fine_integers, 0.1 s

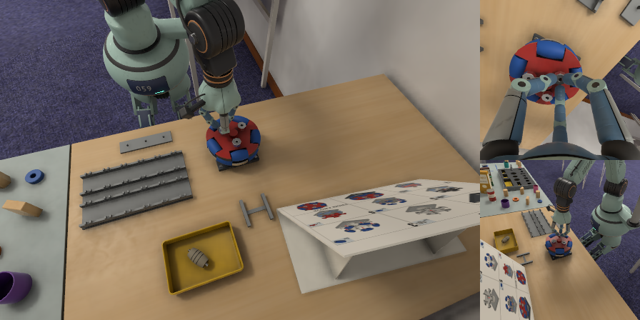R 413 245 105, -1 0 -100, -100 -9 1, 12, tips 0 -14 147, 12 7 147, -12 7 146. Base. Camera 791 215 572, -49 11 -86, 17 98 3
41288,24492,10498,23147,-21105,-89,1193,0,-1439,14652,1185,668,14669,-1208,688,14647,0,0,0

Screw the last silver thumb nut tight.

41275,24506,10517,24390,-19651,-80,1351,0,-1515,14696,1290,706,14723,-1308,753,14699,-12,-6,0
